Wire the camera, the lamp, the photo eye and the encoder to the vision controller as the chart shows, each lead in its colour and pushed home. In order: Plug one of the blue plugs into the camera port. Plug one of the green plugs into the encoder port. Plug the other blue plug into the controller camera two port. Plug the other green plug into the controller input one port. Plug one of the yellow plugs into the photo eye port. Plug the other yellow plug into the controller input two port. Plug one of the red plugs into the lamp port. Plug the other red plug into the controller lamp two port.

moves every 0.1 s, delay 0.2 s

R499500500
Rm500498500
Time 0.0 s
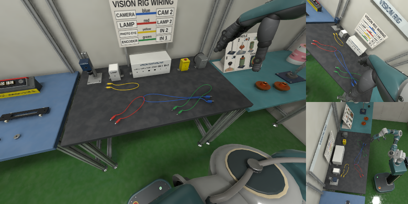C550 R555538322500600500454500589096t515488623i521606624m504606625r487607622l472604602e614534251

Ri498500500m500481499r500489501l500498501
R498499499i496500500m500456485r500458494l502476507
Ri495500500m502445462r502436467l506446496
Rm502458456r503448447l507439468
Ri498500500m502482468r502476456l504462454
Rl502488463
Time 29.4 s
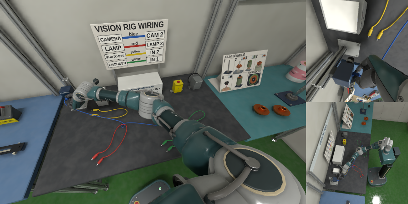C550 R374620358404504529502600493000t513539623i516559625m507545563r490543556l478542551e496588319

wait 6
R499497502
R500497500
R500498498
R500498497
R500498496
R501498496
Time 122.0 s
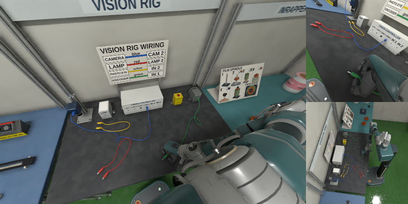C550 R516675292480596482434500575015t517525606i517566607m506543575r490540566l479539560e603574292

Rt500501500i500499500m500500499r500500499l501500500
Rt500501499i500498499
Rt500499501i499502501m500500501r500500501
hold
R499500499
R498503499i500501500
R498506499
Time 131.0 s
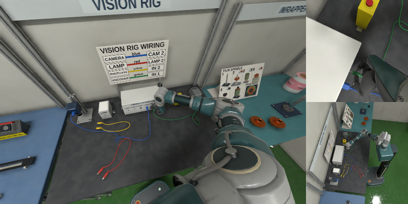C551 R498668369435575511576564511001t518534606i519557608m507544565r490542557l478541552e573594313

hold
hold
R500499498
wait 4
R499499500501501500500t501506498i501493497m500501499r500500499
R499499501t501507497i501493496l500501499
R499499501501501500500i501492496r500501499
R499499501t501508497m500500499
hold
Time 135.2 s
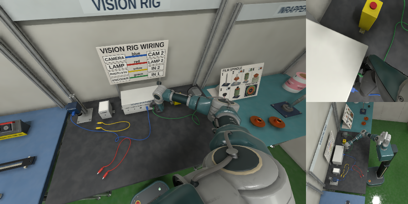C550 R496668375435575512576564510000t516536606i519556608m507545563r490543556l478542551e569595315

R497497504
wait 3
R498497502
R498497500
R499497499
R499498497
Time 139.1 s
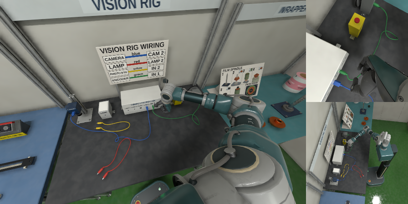C551 R507654364436576511576562517013t517527606i517567607m507543574r490540566l479539559e585585309

R494495497502495499500
hold
hold
hold
R492497494502496499500t500502500i500499500e497498503
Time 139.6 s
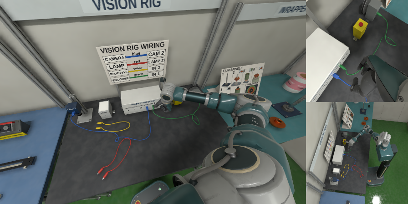C551 R506650361438578507576558530013t517527606i517567607m507543574r490540566l479539559e586583309

R482494490503493497500t500504499i500497499
R471492485505489496500t500502500i500498501
R465492482506487496500t500501500i500499500
R462492480506486496500t501505498i501495498m500500498r500501498l500501498
R462493481506486496500t500499500i500499500m500500501r500500501l500500501
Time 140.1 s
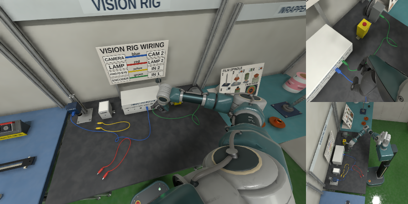C551 R499648358440580504574554539010t517529606i518565607m507543574r490540566l479539559e583585311

R462494482507486496500t500503499i501496499m500500499r500500499l500500499
R462495482507485496500t500498501i500501501m500500502r500500501l500500501e473509512
R462495482506485496500t500501500i500498500m499500500
R462496483506486495500t500499501i499502501m500500501l500500501
R462497483506486495500
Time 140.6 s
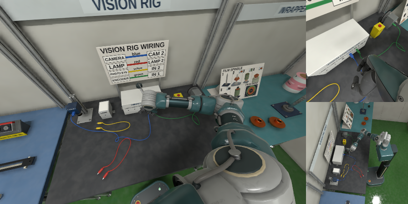C551 R480645348445584499565543563006t518531605i518562607m507543573r490540565l479539559e570591316

R460497483507486496500
R458501484507486496500e463506508
R455504486507485496500
R451506488506485496500
R447506490506486496500
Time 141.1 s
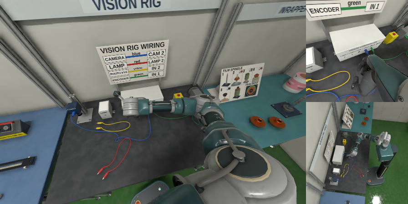C551 R460644340453588495549530582008t518531606i518564608m507543574r490540566l479539559e552596322

R446508492507486496500e450502502
R447511494507486496500
R449513495506486496500
R451514496506486496500
R455515498507485496500e459497493
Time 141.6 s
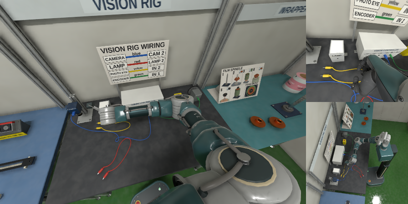C551 R434648336462592494527517595008t518531606i518564608m507543574r490540566l479539559e527598323

R460515499507485496500
R468517500507486496500
R475521500506488497500
R481530500504491498500
R487538500502494499500e482510485
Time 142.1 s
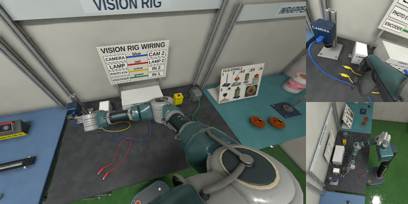C551 R412657336472596496502505600008t518531606i518564608m507543574r490540566l479539559e508598319

R492537500502497499500
R496528500
R499515500
R501505500500500501500
R501500499
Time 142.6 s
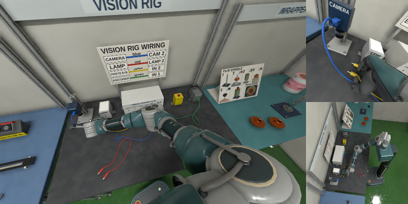C551 R405674337475597498492500600008t518531606i518564608m507543574r490540566l479539559e499602312

hold
hold
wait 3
R500500500
hold
hold
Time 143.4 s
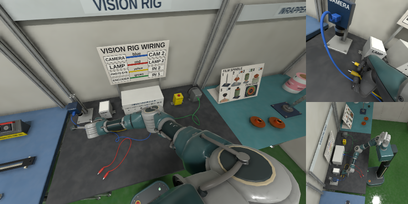C551 R405675337474597498492500600008t518531606i518564608m507543574r490540566l479539559e500603311

hold
R500502499
R499505499
R498507499
R498507500
R499506499
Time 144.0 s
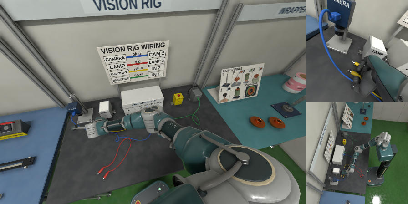C551 R405676337474597498492500600008t518531606i518564608m507543574r490540566l479539559e499604311

R500505499
R500504499
R500503500
hold
R501501499
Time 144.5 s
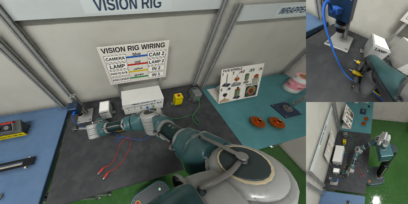C551 R404679337474597498492500600008t518531606i518564608m507543574r490540566l479539559e498605309

Rt500499500
hold
hold
Rt499499501
hold
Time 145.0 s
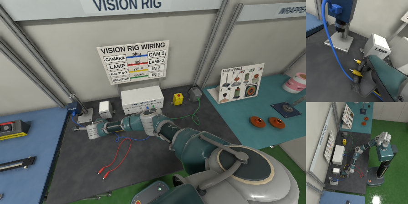C551 R405680338474597498492500600008t518530606i518564608m507543574r490540566l479539559e498605309

hold
Rt499504500i500495500
hold
Rt499504500
Rt500503500i501495500
Ri501495500
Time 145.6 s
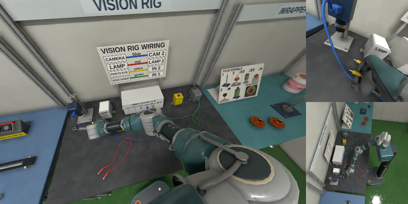C551 R405680337474597498492500600004t518533606i518560608m507543574r490540566l479539559e498605309

Rt499500500i500499500
Rt500502499i500497498m500500499l500500499
Rt500504498i501496497m500500497r500500497l500500497
hold
Rm500500497r500500497
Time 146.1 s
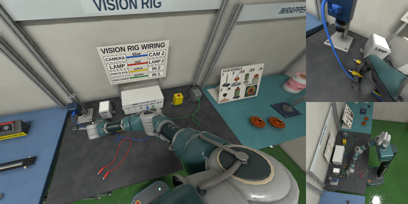C551 R405680338474597498492500600002t518534606i518557608m507543574r490540566l479539559e498605309

Ri500496499m500500497r500500497l501501498
R500498500m500500497l501501498
R500496500m500500497r500500497l501501498
R500493500t500504499m500500497r500500497l500500498
R499490499e500494506
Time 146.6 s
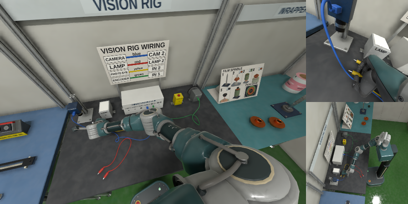C551 R405679338474597498492500600001t518534606i518557608m507543569r490540561l479540555e498605309

R499489498i501495498m500501498r499501498l500501498
R499489498
R500492498
R500496499m500501499r500502499
hold
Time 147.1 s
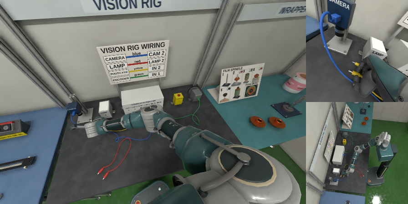C551 R404674338474597498492500600001t518534606i519556608m507544565r490541558l479541552e499602312

hold
R500498498
R502490496t500507497i501494497
R504480495499502500500t501510495i502491495
R508473493499504501500m500500499r500500499l500500499
R511471491498505501500i501490494
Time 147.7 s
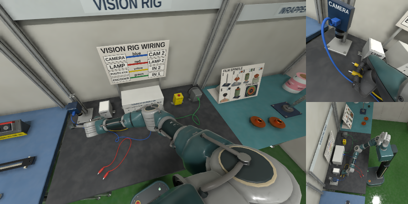C551 R405671337474597498492500600001t517534606i519556608m507545565r490543557l479541552e500602313

R516475491497507502500t501510495e515494511
R520481492497509502500m500500499
R526486491496510502500
R531488491496511503500
R536489491496511503500
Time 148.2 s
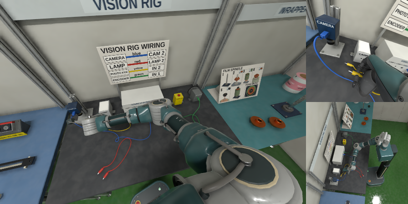C551 R413659333471596497505504600001t517535606i518556608m507545563r490542556l478541551e507599318

R539490492496510503500e533502506
R542491492495510502500
R544491493495511502500
R546492494496511503500e541501502
R548494494496511503500
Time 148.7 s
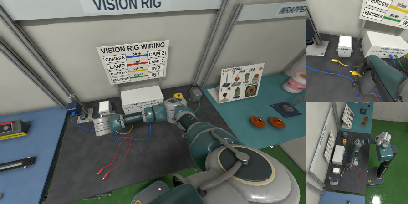C551 R433653329465593496523513596001t517535606i518556608m507545563r490542556l478541551e523601321

R548495496496511502500
R547495497496510502500e544496497
R545495499496510503500
R544495500496511503500
R542497501495511502500e541490493
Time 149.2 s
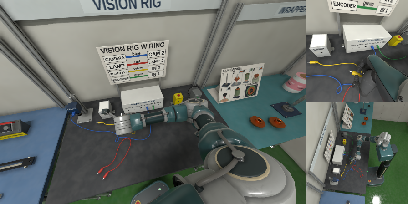C551 R457650328459591497540521589001t517535606i519556608m507545563r490542556l478541551e545601320

R540499502496510502500
R538500504496510503500
R539500504496510503500
R540499505496511503500e538480489
R540500505496511502500
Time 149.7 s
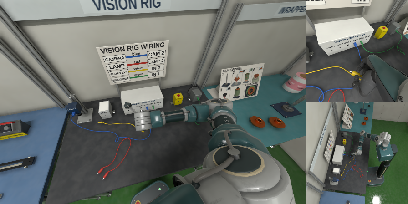C551 R478649329453588499555530578001t517535606i519556608m507545563r490542556l478541551e566596316

R540501505496510502500
R540502506496510503500
R541502508496511503500
R541502509496510502500
R539502510496510502500
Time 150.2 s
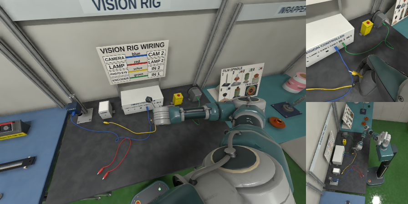C551 R499650333449586502567539563001t517535606i519556608m507545563r490542556l478541551e585586309

R538502511496511503500
R537502512496511503500
R536501513496510503500
R535501514497510503500
R535502514497510502500
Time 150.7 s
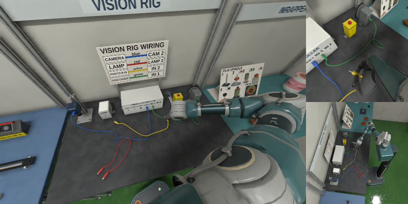C551 R519651339445583506575547546001t517535606i519556608m507545563r490542556l478541551e598571300

R535504516497509502500
R535507520497508502500
R535512523497507502500
R534516525497507502500
R531518524497507501500
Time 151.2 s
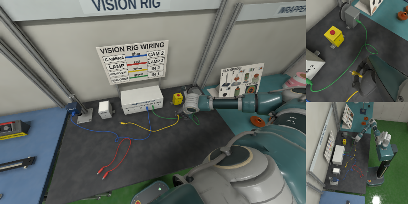C551 R538654349442581510579553531001t517535606i519556608m507545563r490542556l478541551e603561295

R527518523498507501500
R521517522498507502500
R515516522498507502500
R506516525
R499515529500502500500e485523515
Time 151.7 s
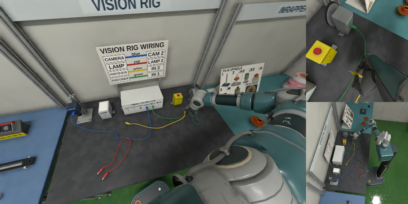C551 R552663362441580513580557518000t517535606i519556608m507545563r490542556l478541551e602564296

R494511526
R493507520
R495503509500500499500
R498500502
hold
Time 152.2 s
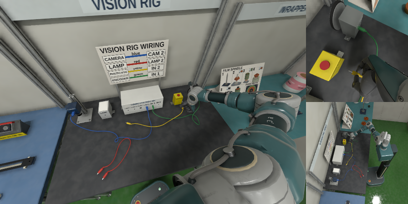C551 R551669375441579514580557515000t517535606i519556608m507545563r490542556l478541551e596573302

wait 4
R499499498
hold
hold
R499499499
Rt502511494i502489493
R498499501t502516492i503485491
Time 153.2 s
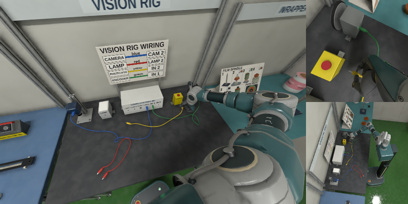C551 R551669375441580514581557515000t517535606i519556608m507545563r490542556l478541551e595574302

R498499503499500500500t503516491i502485490
R497499506498500500500t503517491i500484490l500501500
R497499507498500500500
R496499508498501500500
R497499508
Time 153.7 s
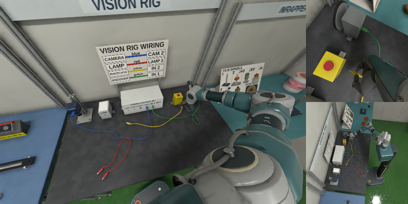C551 R550669377441580513581557514000t518535606i519556608m507545563r490542556l478541551e594575304

R497499507499500499500
R497499504
R499498502499500500500
hold
hold
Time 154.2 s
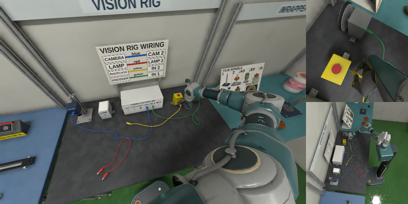C551 R549669381442580511581557512000t518535606i519555608m507545563r490543556l478542551e591578306

hold
hold
R499499499501498500500
R500499499501496500500
R501499499501494499500
R501499499501495499500
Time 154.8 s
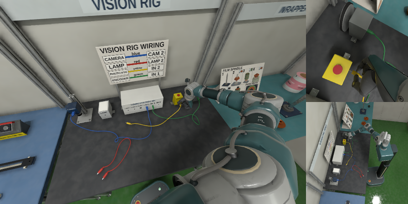C551 R549669381441580510581557514000t518535606i519555608m507545563r490543556l478542551e591578306

R500498499501497500500
hold
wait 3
R500499499500499500500
hold
R499499500
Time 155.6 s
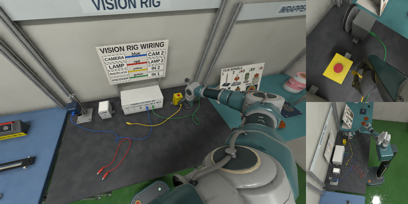C551 R549669381441580507580557519000t518535606i519555608m507545563r490543556l478542551e591578306

hold
R499499500
R499499500
R498499501
R498499501
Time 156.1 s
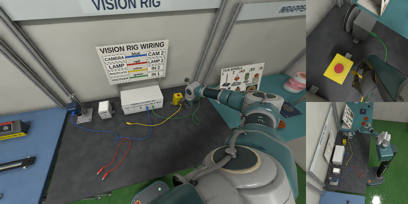C551 R549669382441580507580557520000t518535606i519555608m507545563r490543556l478542551e591578306

R499499501
R499499501
R499499502
R499499503
R499499503
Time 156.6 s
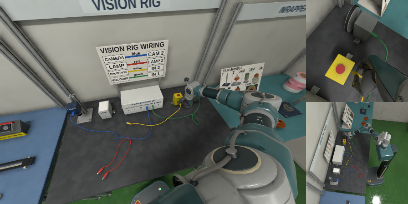C551 R549669383441580506580557520000t518535606i519555608m507545563r490543556l478542551e590579307

R498499503
R499499502
hold
hold
hold
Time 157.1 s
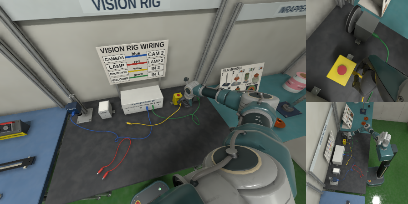C551 R549669384441580506580557520000t517535606i519555609m507545563r490543556l478542551e589579308

hold
R498498501
R498497502
R498497503
R498497504
R497497504
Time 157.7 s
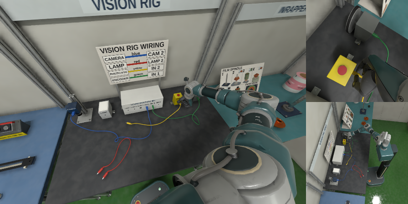C551 R549669385441580506580557520000t517536606i519555609m507545563r490543556l478542551e589580308

R497497505
R496497506
R496497507
R496497507
R496498506
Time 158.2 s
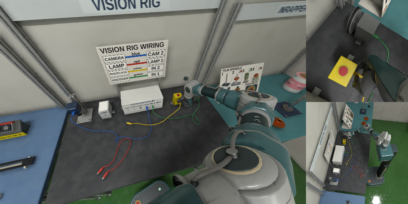C550 R548669386441581506580557519000t516536606i519556609m507545563r490543556l478542551e588580309

R497497505
hold
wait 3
R497498503
R498498501
R498498499
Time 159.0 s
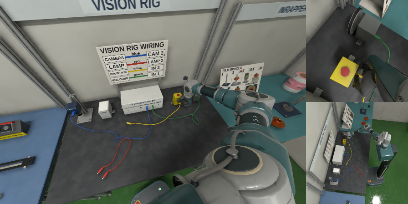C550 R548669387441581506580557519000t516536606i518556609m507545563r490543556l478542551e587581309

R498498497
R498498496
R499498495
hold
hold
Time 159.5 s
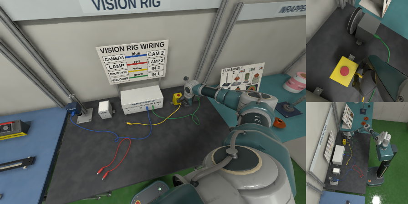C551 R548668385441580507580557520000t518536606i518556609m507545563r490543556l478542551e588580308

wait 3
Rt501508496i502491495
Rt499500500i500499500
Rt500499500i500501500
Rt500498500i500501500
Rt500498500i500502499
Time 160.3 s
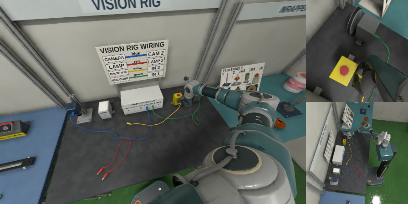C551 R548668385441580507580557520000t519535607i519556609m507545563r490543556l478542551e589579307

Rt500497501i500502499
Rt499492500i498510499m500499504r500499502l501498502
Ri498511498m500499506r500498506l500499503
Rt499496499i499507499l501498505
Ri500501500m499500506r500499503l500499504
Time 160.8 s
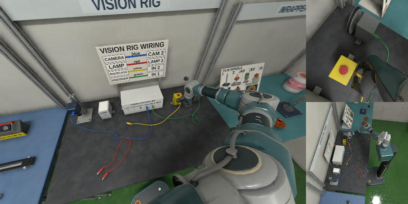C551 R548668385441580506580557520007t518531607i518561608m507545564r490542557l478542552e589579307

Rm499500505r500500502
Rm500500505r500500502l500500502
hold
Rr500500502l500500502
Rr500500502
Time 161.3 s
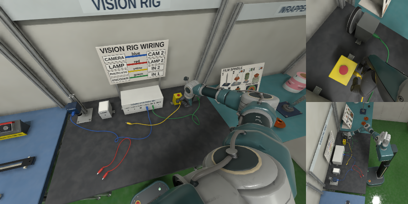C551 R548668385441580506580557520014t517527606i517567608m506544573r490540563l478540557e589579307

R503495498r500500502
R508489496l501499501
R516480489501499500500
R522472479501498499500
R523468473502497499500
R518470474502496499500
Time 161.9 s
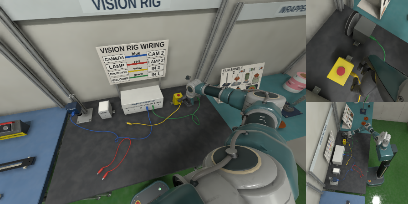C551 R552664383441580507580557520013t517527606i517567608m507544574r490540566l479539560e592576305

R508477480502495498500
R497483488503493497500
R492490494503493497500
R494495497
hold
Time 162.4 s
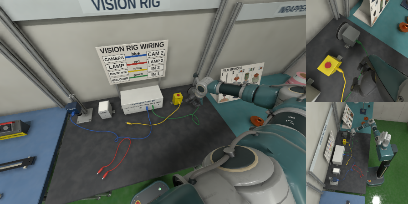C551 R558651373443582505580553529013t517527606i517567608m507544574r490540566l479539560e602562297

hold
hold
hold
R490496494501498499500t500502500i500498500
R478492489502495498500t500502499i500497499m500500499
R466489484503493497500t500502500i500498500m499500500
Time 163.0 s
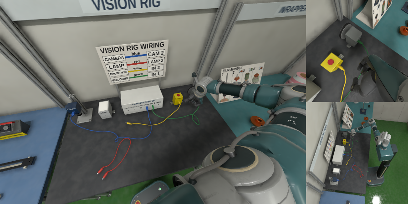C551 R557650372444583505579551533013t517527606i517567608m507544574r490540566l479539560e602561296

R458489480504492497500t500502499i500498499
R454489479505491497500t500500501i500500501m500500501
R454490480505490496500i500501500
R454493481504490496500t500499500i500501500
R454496482504491497500e486516514
